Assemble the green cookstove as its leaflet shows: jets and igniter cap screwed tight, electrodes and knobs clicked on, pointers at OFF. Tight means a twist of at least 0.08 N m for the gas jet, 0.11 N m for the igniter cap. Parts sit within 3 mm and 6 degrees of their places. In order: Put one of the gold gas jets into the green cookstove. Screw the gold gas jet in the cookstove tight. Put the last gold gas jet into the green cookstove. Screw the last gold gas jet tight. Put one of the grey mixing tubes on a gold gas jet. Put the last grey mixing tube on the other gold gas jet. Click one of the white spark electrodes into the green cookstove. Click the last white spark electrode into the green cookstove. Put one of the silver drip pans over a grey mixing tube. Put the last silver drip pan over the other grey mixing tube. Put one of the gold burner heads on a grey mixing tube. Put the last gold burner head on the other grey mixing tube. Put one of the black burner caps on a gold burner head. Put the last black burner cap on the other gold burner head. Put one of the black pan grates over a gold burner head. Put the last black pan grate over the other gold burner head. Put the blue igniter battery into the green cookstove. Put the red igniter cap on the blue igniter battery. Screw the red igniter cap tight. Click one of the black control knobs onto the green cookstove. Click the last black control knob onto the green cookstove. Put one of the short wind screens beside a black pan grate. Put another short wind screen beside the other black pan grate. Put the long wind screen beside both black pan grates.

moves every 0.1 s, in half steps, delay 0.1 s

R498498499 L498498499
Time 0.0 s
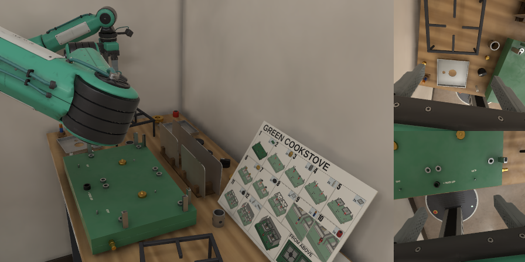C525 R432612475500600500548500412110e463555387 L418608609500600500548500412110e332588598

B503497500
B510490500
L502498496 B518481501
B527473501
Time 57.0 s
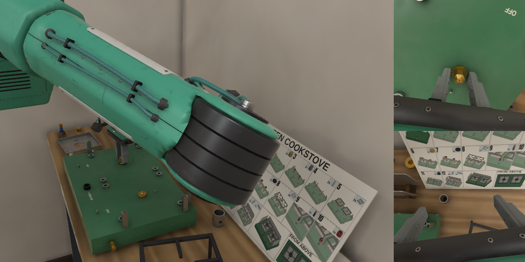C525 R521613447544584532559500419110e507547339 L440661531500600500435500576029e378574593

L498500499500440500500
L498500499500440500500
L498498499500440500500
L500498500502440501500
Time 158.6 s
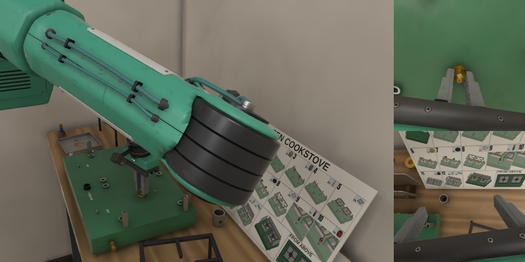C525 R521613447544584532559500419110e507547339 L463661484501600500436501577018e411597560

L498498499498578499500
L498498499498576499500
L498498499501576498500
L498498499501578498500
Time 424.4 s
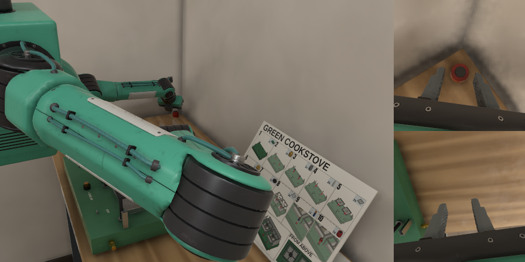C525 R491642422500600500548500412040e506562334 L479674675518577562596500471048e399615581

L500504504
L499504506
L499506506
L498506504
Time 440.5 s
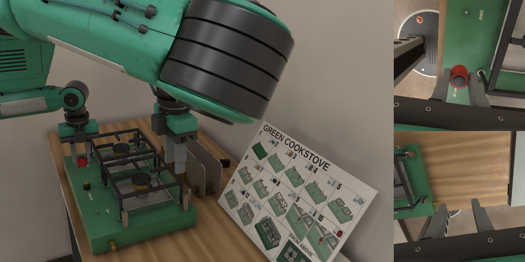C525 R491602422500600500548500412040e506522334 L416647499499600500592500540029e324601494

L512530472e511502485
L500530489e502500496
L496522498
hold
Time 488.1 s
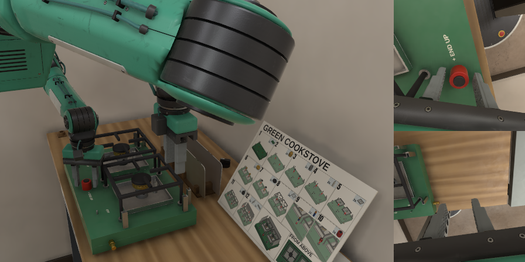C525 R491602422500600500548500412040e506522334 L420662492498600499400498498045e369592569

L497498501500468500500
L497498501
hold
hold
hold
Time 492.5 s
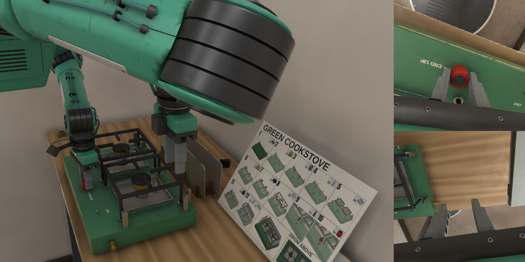C525 R491602422500600500548500412040e506522334 L420662492498600501448499585029e385586575

L498498499500576500500
L498498499500576500500
L498498499500578500500
L498498499500578500500
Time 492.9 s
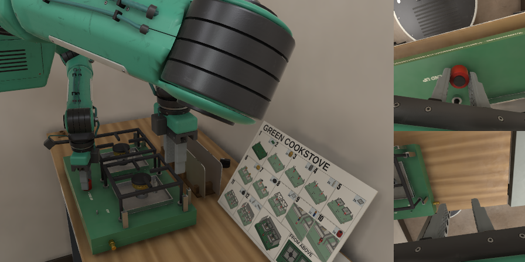C525 R491602422500600500548500412040e506522334 L420662492499600501504499600029e396580577

L498498499500578500500
L498498499500576500500
L498498499498578499500
L498498499498578499500
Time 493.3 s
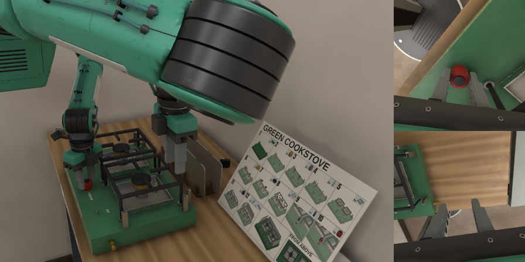C525 R491602422500600500548500412040e506522334 L420662492500600502560499580029e409574577

L498498499500576500500
L498498499500578500500
L498498499500570500500
L498498499500542500500
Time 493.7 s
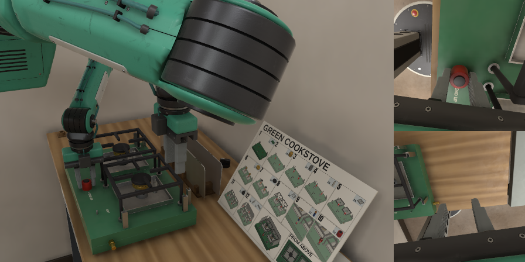C525 R491602422500600500548500412040e506522334 L420662492501600501594499533029e422566574

hold
hold
L497500501500500500516
hold
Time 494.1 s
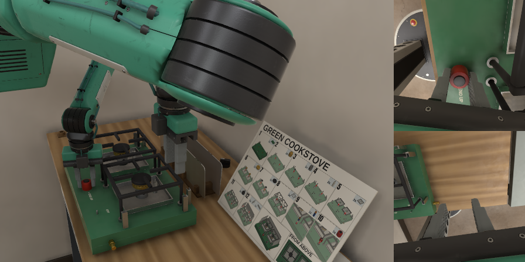C525 R491602422500600500548500412040e506522334 L420662492501600501598499521029e427563572

hold
L497498501
hold
hold
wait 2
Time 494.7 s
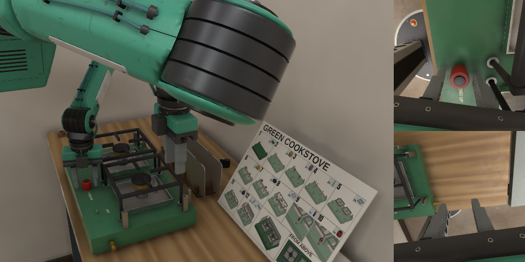C525 R491602422500600500548500412040e506522334 L420662492500600501598499521045e427563572

hold
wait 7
L497500501500484500500
L497500501500458500500
L497500501500444500500
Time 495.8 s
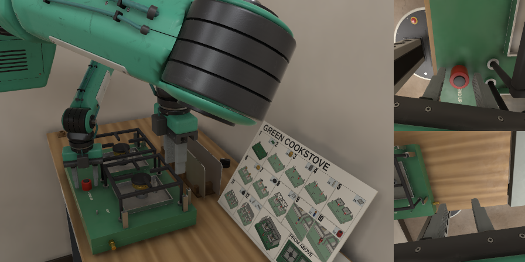C525 R491602422500600500548500412040e506522334 L420662492500600501595500530045e426563573

L497498501501440498500
L497498501501438498500
L498500499500440500500
L498500499500442500500
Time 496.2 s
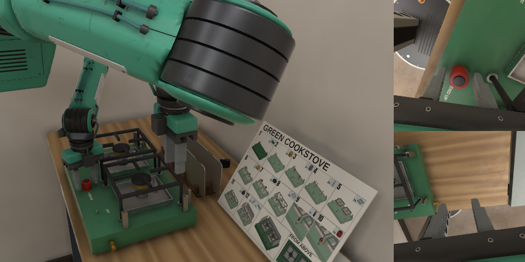C525 R491602422500600500548500412040e506522334 L420662492500600501571499570045e416569576

L498500499501440498500
L497500501501440498500
L496500500500440500500
L497498501500440500500
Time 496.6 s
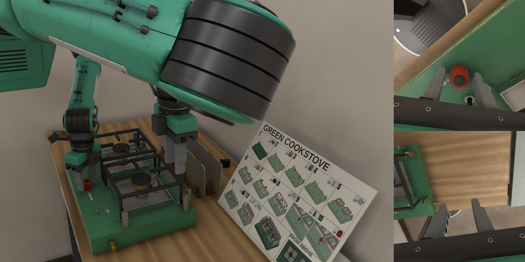C525 R491602422500600500548500412040e506522334 L420662492499600501533499594045e406575577

L497498501501440498500
L497500501501440498500
L496500498500440500500
L498500499500440500500
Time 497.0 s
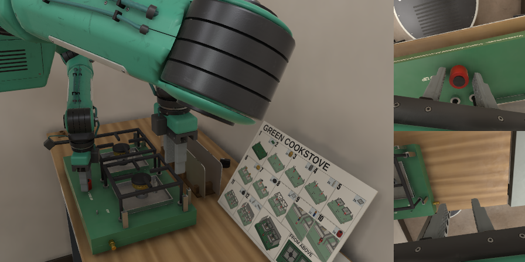C525 R491602422500600500548500412040e506522334 L420662492498600501486499599045e397580577

L497500501501442498500
L497498501501440498500
L498498499500440500500
L498500499500442500500
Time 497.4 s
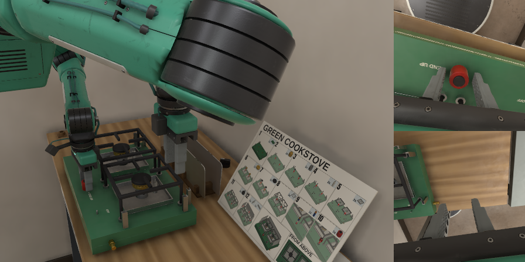C525 R491602422500600500548500412040e506522334 L420662492498600500443499582045e387584575

L497500501500440500500
L497500501501440498500
L498498499501440498500
L498498499500440500500
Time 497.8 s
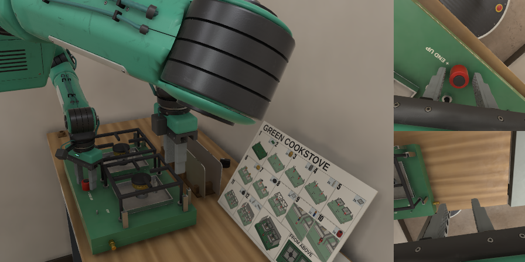C525 R491602422500600500548500412040e506522334 L420662492498600500413499549045e379588573

L498500499500440500500
L498500499500440500500
L497500501500442500500
L497500501501442498500
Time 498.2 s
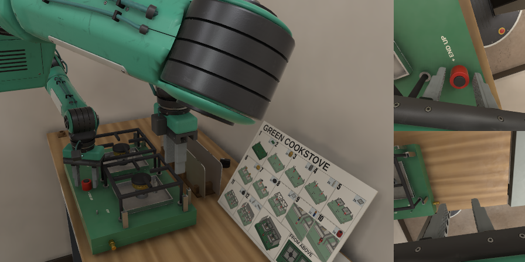C525 R491602422500600500548500412040e506522334 L420662492498600499400498504045e371592569

L496500500501456498500
L496498498500480500500
hold
hold
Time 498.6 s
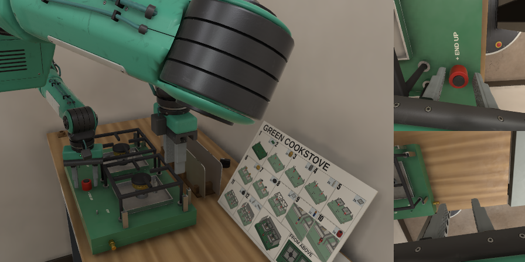C525 R491602422500600500548500412040e506522334 L420662492499600499402498478045e365594566

hold
L497500501
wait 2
L498498499500500500493
hold
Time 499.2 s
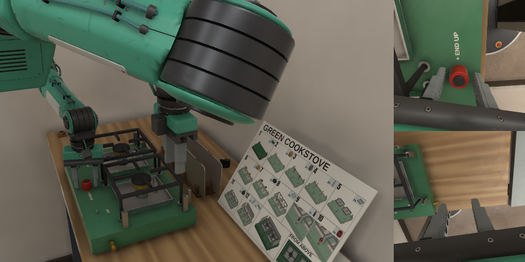C525 R491602422500600500548500412040e506522334 L420662492499600499402498478045e365594566

L499500502500500500493
L497500501
L497498501500500500493
hold
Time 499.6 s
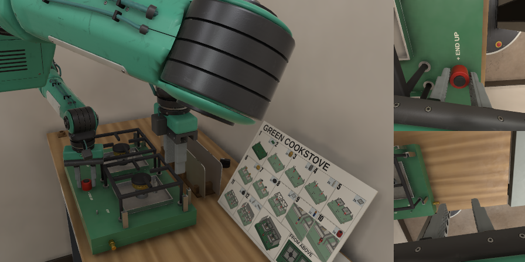C525 R491602422500600500548500412040e506522334 L420662492498600499402498478031e366594566

hold
hold
L498498499500500500493
L498498499500500500504
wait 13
L498498499500506500500
L498498499500528500500
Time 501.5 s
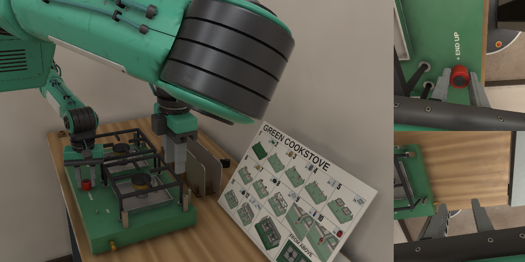C525 R491602422500600500548500412040e506522334 L420662492498600499402498478029e366594566

L497498501500550500500
L497498501500560500500
L497498501500560500500
L498498499500562500500
